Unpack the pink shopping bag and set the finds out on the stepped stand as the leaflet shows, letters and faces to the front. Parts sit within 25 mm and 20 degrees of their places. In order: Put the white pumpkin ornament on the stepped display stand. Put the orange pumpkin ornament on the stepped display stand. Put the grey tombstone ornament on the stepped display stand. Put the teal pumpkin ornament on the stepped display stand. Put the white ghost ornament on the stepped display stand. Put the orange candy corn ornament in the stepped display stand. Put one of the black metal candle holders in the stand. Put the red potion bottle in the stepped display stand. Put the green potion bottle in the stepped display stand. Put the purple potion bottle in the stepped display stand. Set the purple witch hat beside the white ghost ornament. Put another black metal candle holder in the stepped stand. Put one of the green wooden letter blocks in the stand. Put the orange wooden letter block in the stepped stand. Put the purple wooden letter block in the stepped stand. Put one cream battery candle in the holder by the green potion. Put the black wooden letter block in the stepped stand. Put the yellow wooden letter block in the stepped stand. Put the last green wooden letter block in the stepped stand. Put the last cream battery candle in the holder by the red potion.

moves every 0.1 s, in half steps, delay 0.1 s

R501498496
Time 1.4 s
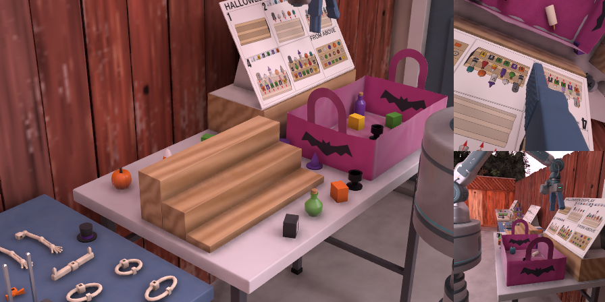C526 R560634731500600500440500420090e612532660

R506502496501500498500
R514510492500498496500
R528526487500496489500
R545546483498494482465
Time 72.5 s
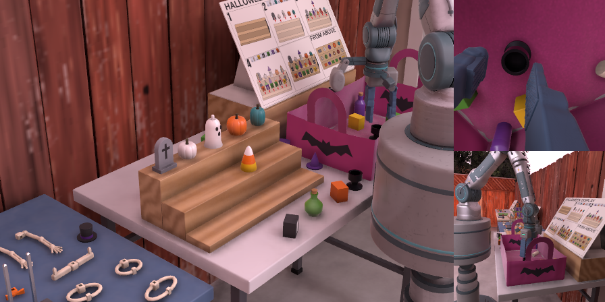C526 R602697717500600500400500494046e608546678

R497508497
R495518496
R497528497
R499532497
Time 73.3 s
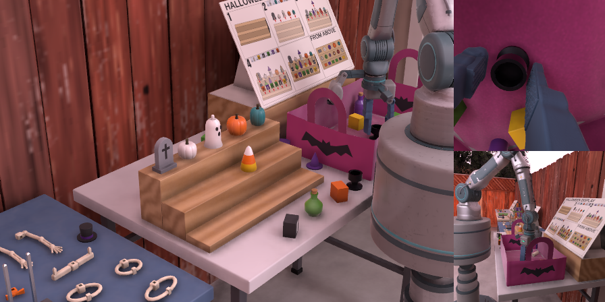C526 R602708717500600499400500494046e607553684

R504506500
hold
R501498498
R501496496500500500476
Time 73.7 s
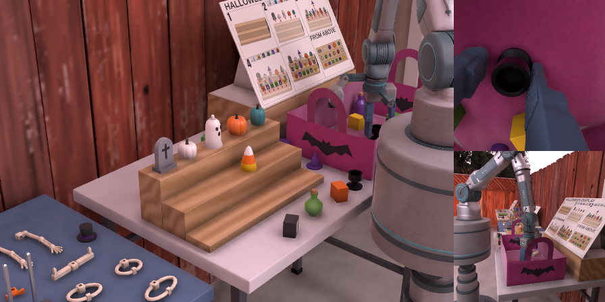C526 R603709717500600500400500494046e607555686

hold
hold
hold
hold
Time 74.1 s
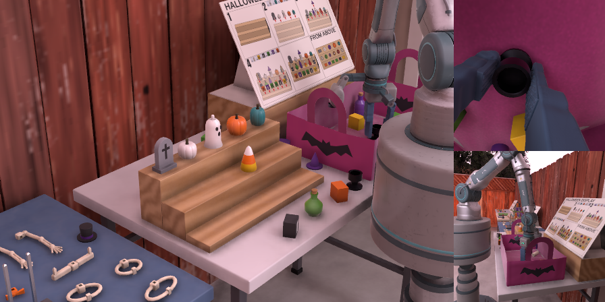C526 R603709717500600500400500494034e607555685

R501488498
R499474497
R499456497
R499440497
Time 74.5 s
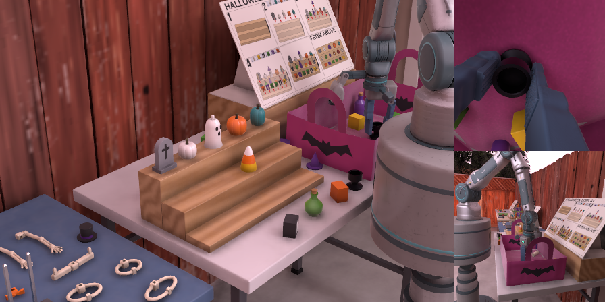C526 R603706717500600500400500494034e608553684

R500428496
R500426496
R501438496
R501454498
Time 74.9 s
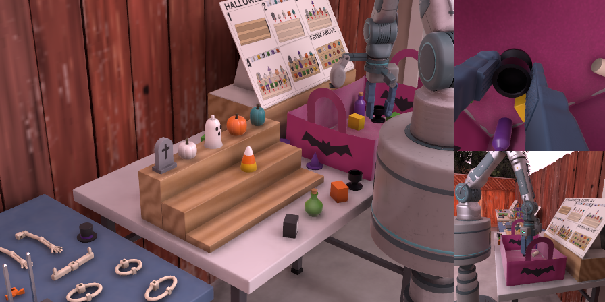C526 R602692716500600500400500494033e608543676

R501474498
hold
R501496498
hold
hold
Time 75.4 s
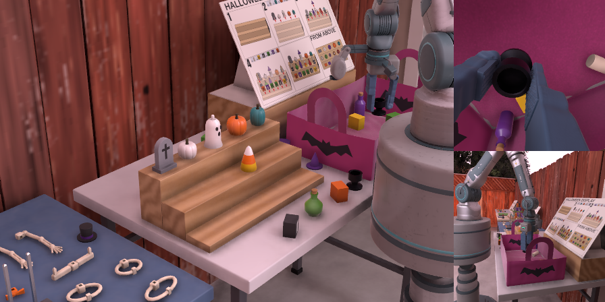C526 R603688716500600500400500494033e609539672

R495490492
R488480482500498500500
R472462468500494500500
R460446454500492500500
R446430445500490500500
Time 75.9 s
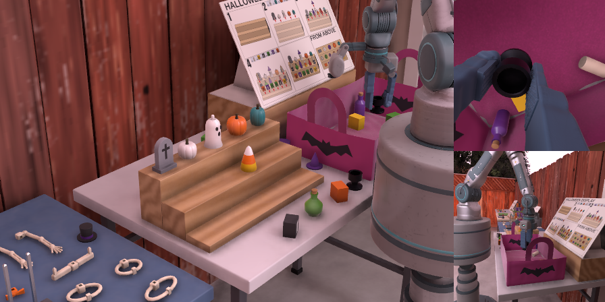C526 R600685713500600500400500492033e608536668

R438424437500490500500
R432418433500488500500
R426416431497488501500
R425414428497488501500
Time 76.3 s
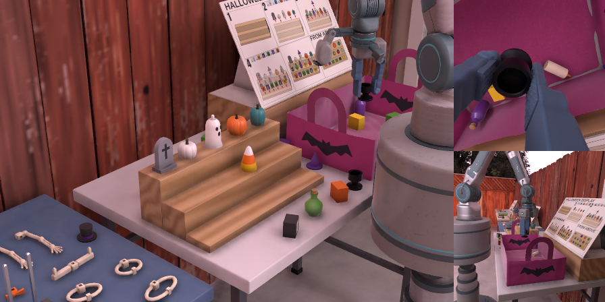C526 R587670701500600501401501485033e603525651

R426416426497488501500
R424422425497486501500
R422432425497486501500
R421454422499486502500
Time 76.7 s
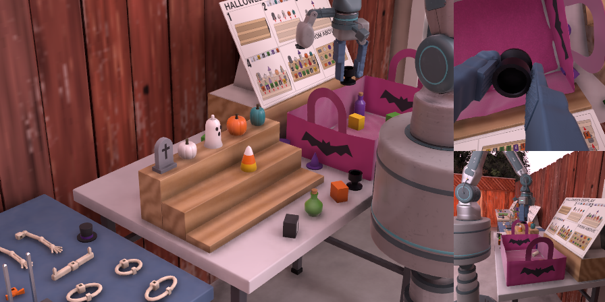C526 R572653687501600501403501476033e603517631

R418474419499486502500
R412496417497484501500
R407512414497484501500
R408524411497484503500
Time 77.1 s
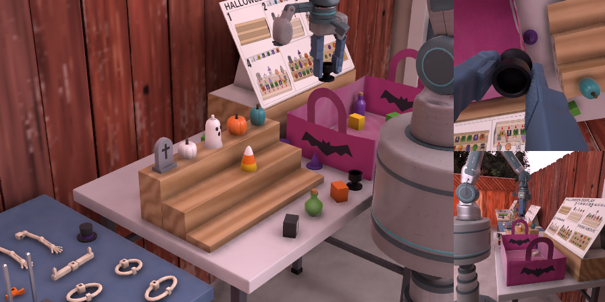C526 R554647671501600501406501466033e601515622

R410530405497484503500
R412534406497486503500
R411538410499486502500
R412540412499484502500
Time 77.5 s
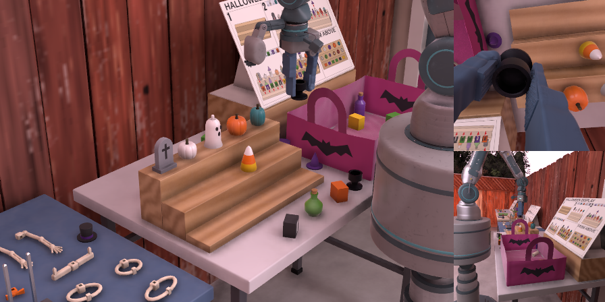C526 R535653652501600501410501456033e590517620

R414540413497484501500
R413538415497484503500
R410538416497484503500
R412538417499484502500
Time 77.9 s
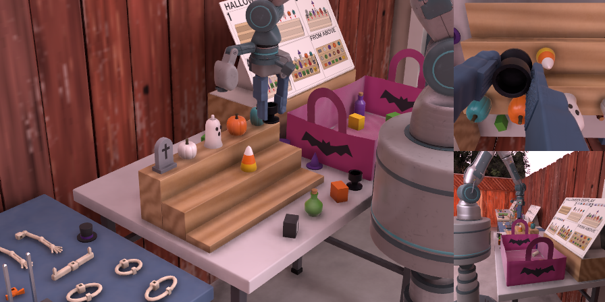C526 R517661634501600501416501446033e574523617

R413536415499486502500
R414536413499486502500
R414538413497484503500
R414540413497484503500
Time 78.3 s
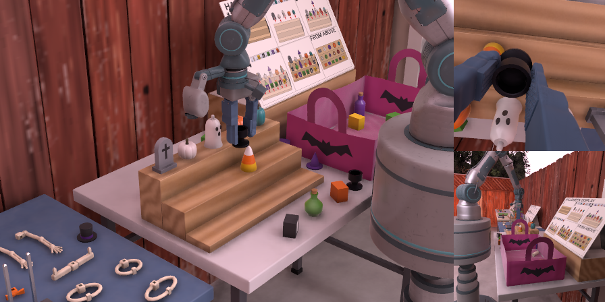C526 R499669617501600501422501438033e559532610

R417538416499486502500
R423534423499488502500
R431532430499488502500
R442532445497490503500
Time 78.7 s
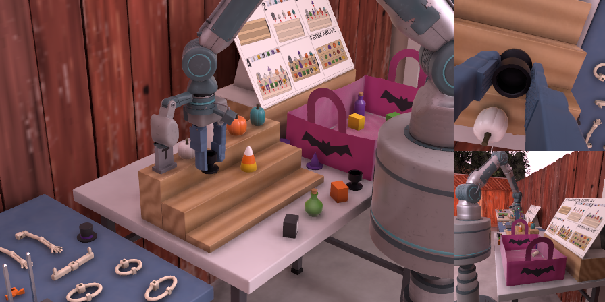C526 R481677600501600501429501430033e546543601

R456534459497492501500
R473534477499494502500
R484532485
R496526494
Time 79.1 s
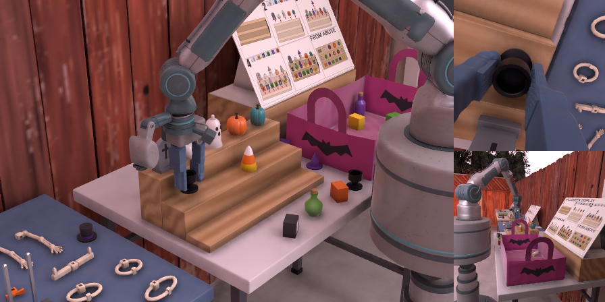C526 R471685591501600500433501426033e538552596

R501518498
R503510499
R504504500
R502506501
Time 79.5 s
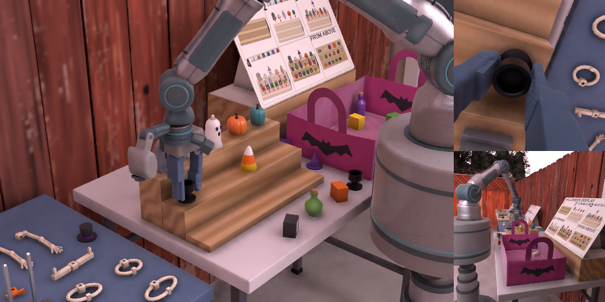C526 R470689589500600500433500425033e536555595

R502510501500500500514
R502510501
hold
hold
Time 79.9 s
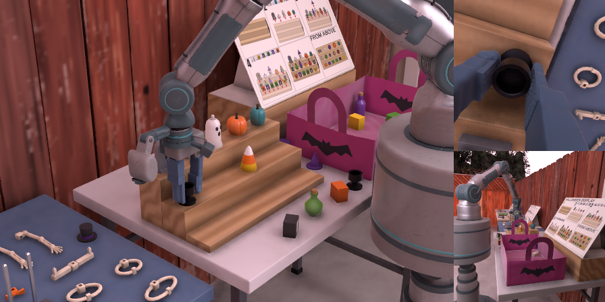C526 R471691590500600500433500425034e535556595

hold
hold
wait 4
R504496501
hold
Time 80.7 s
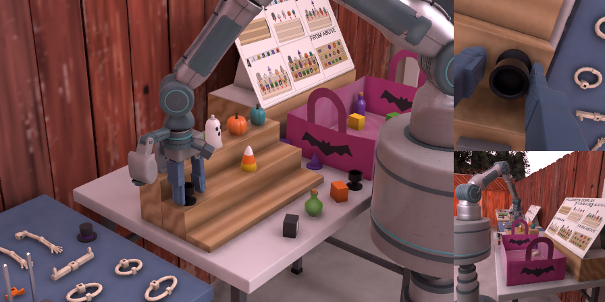C526 R471692589500600500433500425048e535557595

R503496503
hold
hold
hold
R503484499
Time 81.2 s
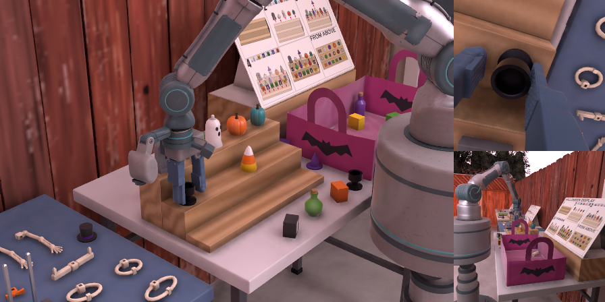C526 R471692590500600500433500425048e535557595

R501468498
R501444498
R499424502498498499500
R494400510
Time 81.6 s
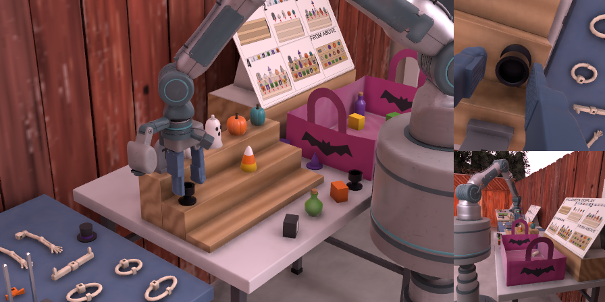C526 R470684590500600500433500425048e537553595

R487388523496496499500
R475390537494494498500
R464404553491492495503
R455428566490488494500
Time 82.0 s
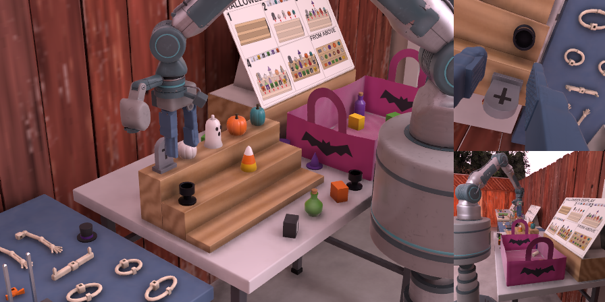C526 R466662595501600497436498423048e544544599

R449454575487486495500
R449494575486486497496
R450530573486488497500
R455564566488488498500
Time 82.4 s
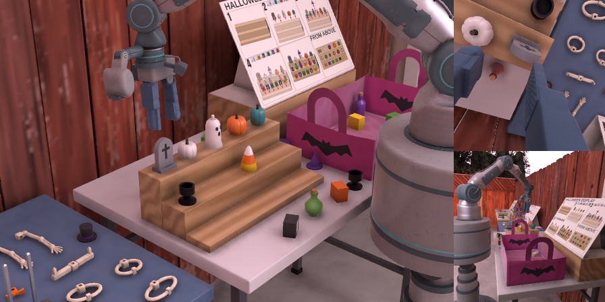C526 R456656610505599488444493418051e540549609

R460586559489490500506
R465596551491492501500
R472596545491492501500
R477588536493494502500
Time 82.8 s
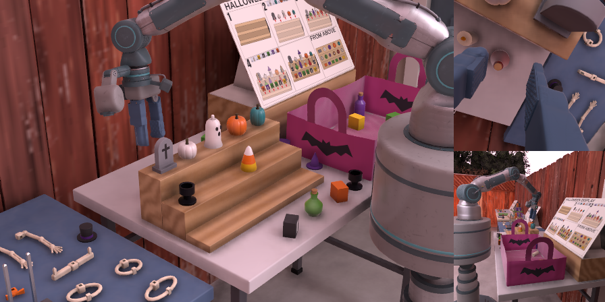C526 R447673622508598481450487415047e529568618

R480574531495496502500
R485550522497496503500
R492532514
R497514507
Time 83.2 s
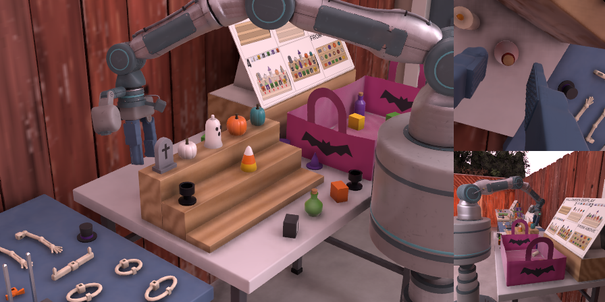C526 R443688628508597477453483413047e523585624

R501506503499500502500
hold
R504498501
hold
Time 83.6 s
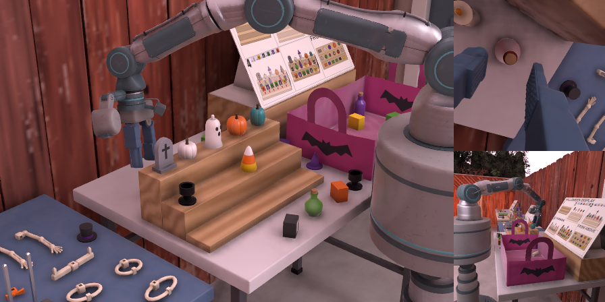C526 R442689628507597477453483413047e523588624

hold
R505512498
R508530497
R511546498
R511550498
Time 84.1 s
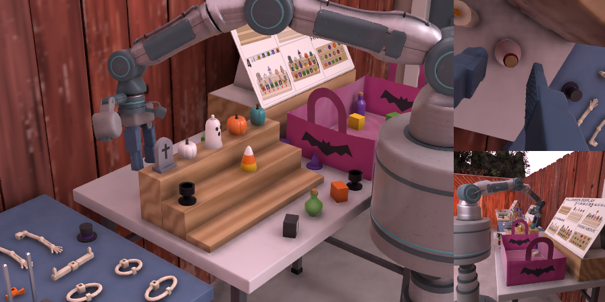C526 R443693628508597477453483413047e522589624

R513554499
R511550498
R513540501
R509524504
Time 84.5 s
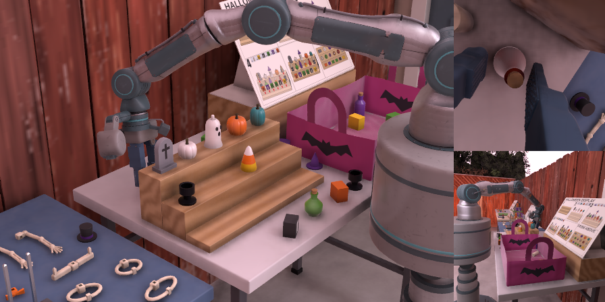C526 R444704628508597477453483413047e521595625

R507510503
hold
R504498501500500500475
hold
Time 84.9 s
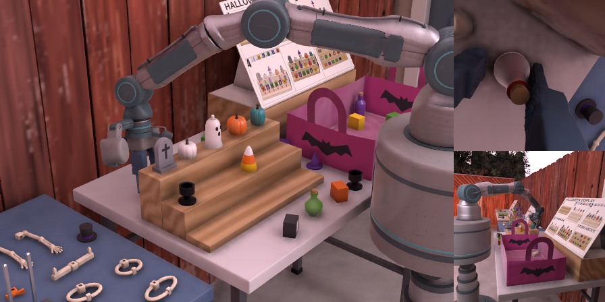C526 R445708628507597477453483413047e521596625

hold
hold
hold
hold
